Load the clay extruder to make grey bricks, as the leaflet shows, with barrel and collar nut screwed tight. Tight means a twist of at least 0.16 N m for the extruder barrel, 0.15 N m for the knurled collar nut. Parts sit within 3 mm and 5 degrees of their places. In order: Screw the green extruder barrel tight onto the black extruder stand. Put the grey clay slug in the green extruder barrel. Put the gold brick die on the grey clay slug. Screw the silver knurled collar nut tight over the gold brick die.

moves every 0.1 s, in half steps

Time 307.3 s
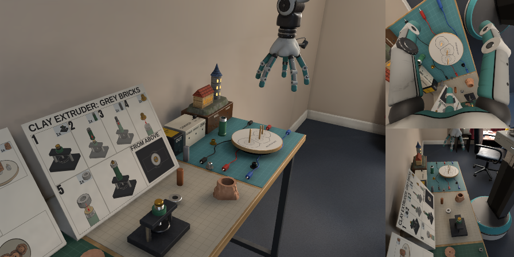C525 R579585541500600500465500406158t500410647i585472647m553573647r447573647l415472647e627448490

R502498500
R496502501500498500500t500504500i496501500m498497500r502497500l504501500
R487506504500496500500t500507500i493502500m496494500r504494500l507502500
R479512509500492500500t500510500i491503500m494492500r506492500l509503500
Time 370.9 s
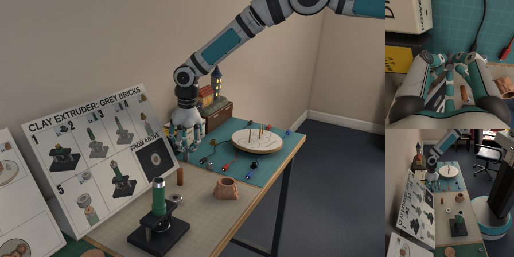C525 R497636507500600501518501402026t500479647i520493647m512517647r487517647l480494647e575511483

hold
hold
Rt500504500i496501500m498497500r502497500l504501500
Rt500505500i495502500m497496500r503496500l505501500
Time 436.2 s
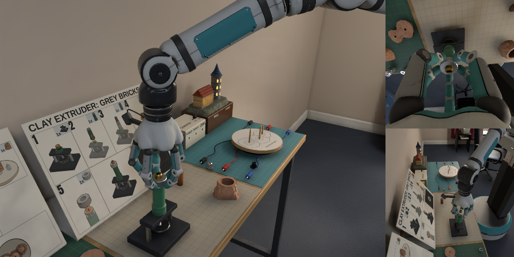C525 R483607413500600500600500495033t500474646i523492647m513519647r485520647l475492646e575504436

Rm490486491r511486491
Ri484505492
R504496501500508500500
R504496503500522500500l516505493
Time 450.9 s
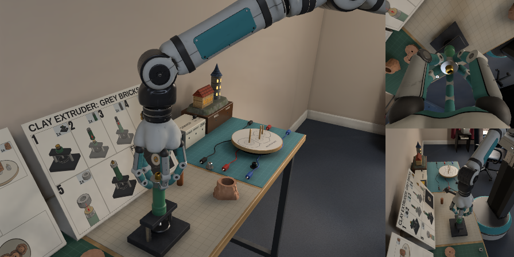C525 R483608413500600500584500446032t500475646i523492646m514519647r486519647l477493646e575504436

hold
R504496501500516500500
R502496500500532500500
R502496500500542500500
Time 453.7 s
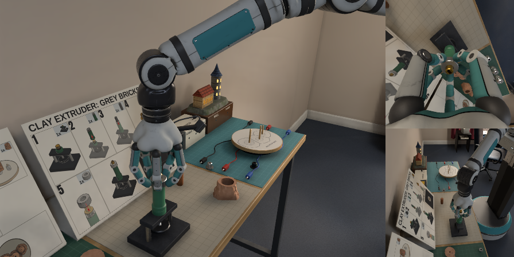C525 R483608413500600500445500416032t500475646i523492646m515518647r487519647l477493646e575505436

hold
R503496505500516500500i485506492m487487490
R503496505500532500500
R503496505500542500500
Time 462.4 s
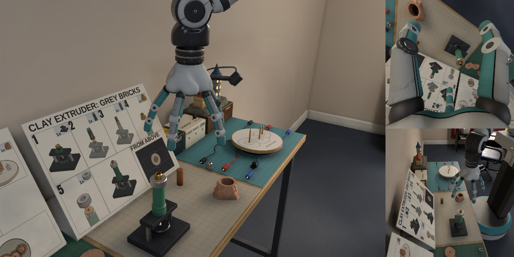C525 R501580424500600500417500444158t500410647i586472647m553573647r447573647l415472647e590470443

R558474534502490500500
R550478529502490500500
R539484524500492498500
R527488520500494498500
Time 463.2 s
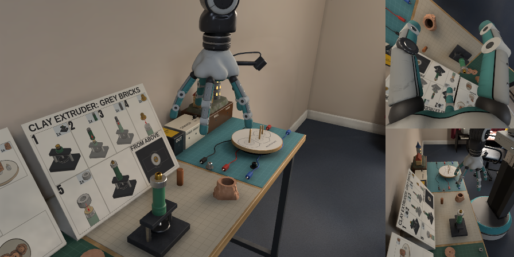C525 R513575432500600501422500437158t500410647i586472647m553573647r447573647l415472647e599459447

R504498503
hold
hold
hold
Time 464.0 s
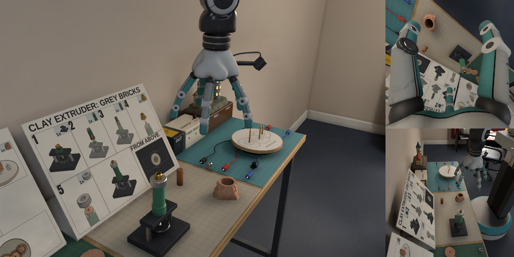C525 R513575432500600501422500437158t500410647i586472647m553573647r447573647l415472647e599459447

hold
hold
hold
hold
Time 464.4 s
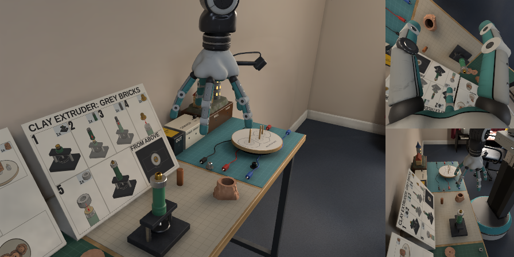C525 R513575432500600501422500437158t500410647i586472647m553573647r447573647l415472647e599459447

done
